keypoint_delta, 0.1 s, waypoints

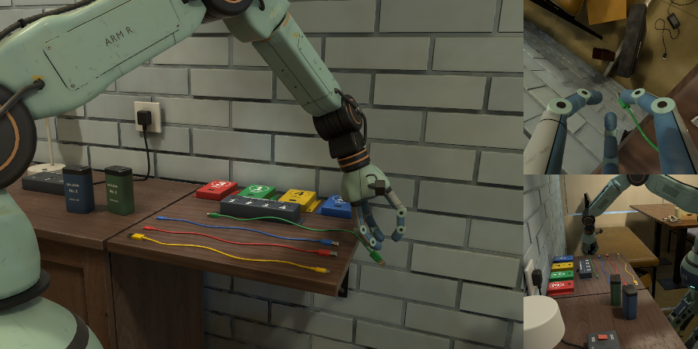R 243 348 825, 39 91 -14, -85 41 32, 30, tips 0 -22 146, 21 12 147, -20 12 147. Base. Camera 1159, 0 26 97, 100 -1 0

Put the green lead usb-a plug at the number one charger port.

R502503504486509501477504507t500497501i500500500m500500500 B499500500
